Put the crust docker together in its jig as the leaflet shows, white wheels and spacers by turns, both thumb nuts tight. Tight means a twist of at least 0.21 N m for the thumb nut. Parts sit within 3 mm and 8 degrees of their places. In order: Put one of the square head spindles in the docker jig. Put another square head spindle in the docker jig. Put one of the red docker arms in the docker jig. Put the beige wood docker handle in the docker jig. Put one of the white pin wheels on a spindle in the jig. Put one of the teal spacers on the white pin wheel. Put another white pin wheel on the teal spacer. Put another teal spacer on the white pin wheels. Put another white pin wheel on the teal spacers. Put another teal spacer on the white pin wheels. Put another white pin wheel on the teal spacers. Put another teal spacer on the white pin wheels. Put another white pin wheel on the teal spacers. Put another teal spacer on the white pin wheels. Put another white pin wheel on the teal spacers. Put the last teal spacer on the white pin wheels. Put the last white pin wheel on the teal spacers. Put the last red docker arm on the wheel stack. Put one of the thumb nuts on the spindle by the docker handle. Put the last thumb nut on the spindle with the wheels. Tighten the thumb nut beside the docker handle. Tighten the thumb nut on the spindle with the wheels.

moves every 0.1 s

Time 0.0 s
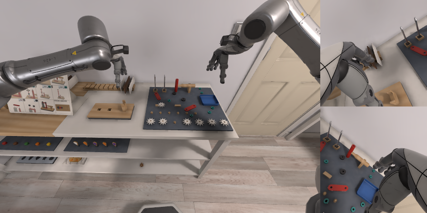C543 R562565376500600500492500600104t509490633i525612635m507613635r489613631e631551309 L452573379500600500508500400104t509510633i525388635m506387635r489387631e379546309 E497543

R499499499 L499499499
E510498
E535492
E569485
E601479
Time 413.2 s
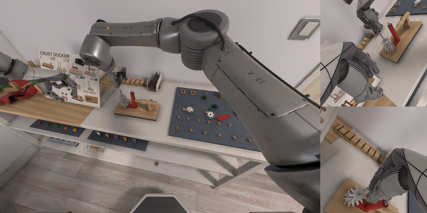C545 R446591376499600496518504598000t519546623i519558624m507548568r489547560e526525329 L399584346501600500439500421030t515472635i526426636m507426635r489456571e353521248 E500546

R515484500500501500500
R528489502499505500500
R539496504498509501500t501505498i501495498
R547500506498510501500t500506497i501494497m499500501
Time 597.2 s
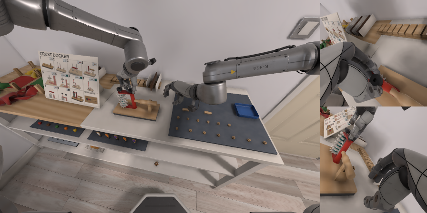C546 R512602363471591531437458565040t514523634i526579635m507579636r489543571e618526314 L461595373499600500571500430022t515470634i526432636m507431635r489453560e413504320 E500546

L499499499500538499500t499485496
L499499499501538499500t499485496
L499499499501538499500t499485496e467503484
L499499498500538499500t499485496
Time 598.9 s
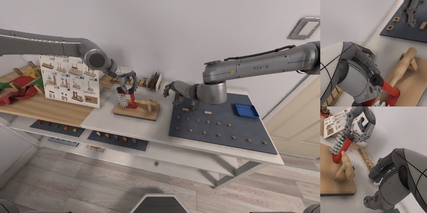C546 R512602363471591531437458565040t514523634i526579635m507579636r489543571e619526314 L461595373501600500438500422022t515470634i526432636m507431635r489453560e378518304 E500546

Lt500501500i500501500m500501500
Li500499500m500499500
hold
Lt500500499i500499500m500498500
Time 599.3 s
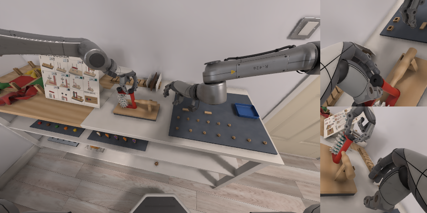C546 R512602363471591531437458565040t514523634i526579635m507579636r489543571e619526314 L461595373501600500438500422026t515472634i526430636m507430635r489453560e378518305 E500546

Lt500501500i500499500
Lt499504500i500494500m500494500
Lt499507500i500491499m500492500r500502505
Lt499505500
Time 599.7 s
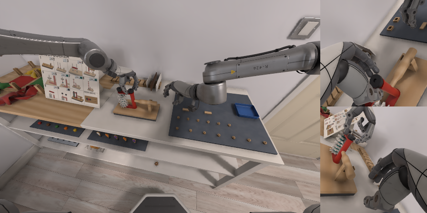C546 R512602363471591531437458565040t514523634i526579635m507579636r489543571e619526314 L461595373501600500438500422037t514477634i526423635m507423635r489454563e378518305 E500546

Lt500502500i500496500r500501506
Lr500501506
Lr500501505
L500499499500496500500r500502504e505493502
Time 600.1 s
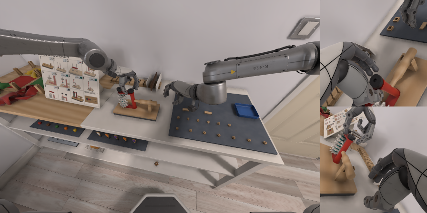C546 R512602363471591531437458565040t514523634i526579635m507579636r489543571e619526314 L461595373501600500438500421040t514477634i526421636m507421635r489456570e378518304 E500546

L500498499500490500500r500501502
L501496498500482500500
L501497497500474501500
L501496498500465501500
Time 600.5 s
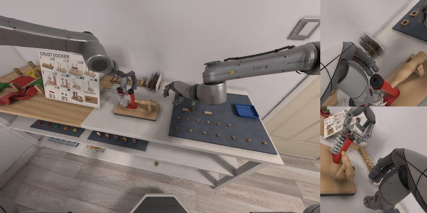C546 R512602363471591531437458565040t514523634i526579635m507579636r489543571e619526314 L460595373501600500465500406040t514477634i526421636m507421635r489457571e383510305 E500546

L501496499500456501500
L501497500500451501500
L501498500501450501500e547485522
L501498500500450502500
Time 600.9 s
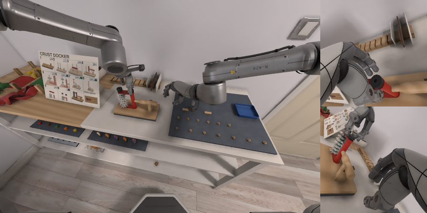C546 R512602363471591531437458565040t514523634i526579635m507579636r489543571e619526314 L460594373502600500532500405040t514477634i526421636m507421635r489457571e398502311 E500546

L501498499500450502500
L501499498500450502500
L500499498500450502500e544506520
L500500498499450501500
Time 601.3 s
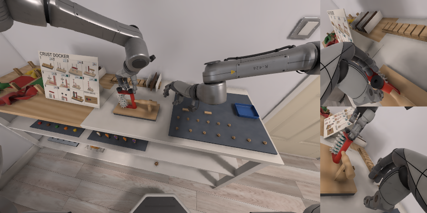C546 R512602363471591531437458565040t514523634i526579635m507579636r489543571e618526314 L460593373501600501587500451040t514477634i526421636m507421635r489457571e415502320 E500546

L501500498499450501500
L500500499499450501500
L500500499499450500500
L500500499499450500500e518523514
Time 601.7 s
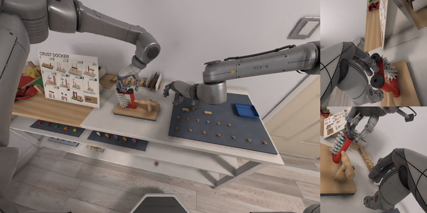C546 R512602363471591531437458565040t514523634i526579635m507579636r489543571e618526314 L461593373500600501598500521040t514477634i526421636m507421635r489457571e425509326 E500546

L499500498499450500500
L500499498499450500500
L499500499500450499500
L499500499500451499500
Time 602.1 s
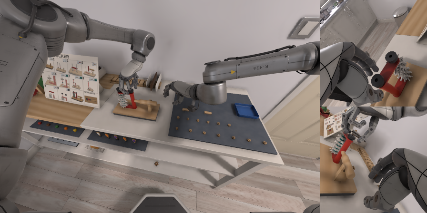C546 R512602363471591531437458565040t514523634i526579635m507579636r489543571e618526314 L461594373499600501559500580040t514477634i526421636m507421635r489457571e427518330 E500546

L498500499500450499500e488521505
L499500499499450499500
L499500499500451499500
L499500498500451499500
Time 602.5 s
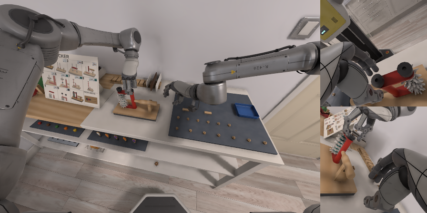C546 R512602363471591531437458565040t514523634i526579635m507579636r489543571e618526314 L461594373499600500492500600040t514477634i526421636m507421635r489457571e420524331 E500546

L499499498500450498500e465505491
L499499499500450498500
L498499499500450498500
L499499499501450498500
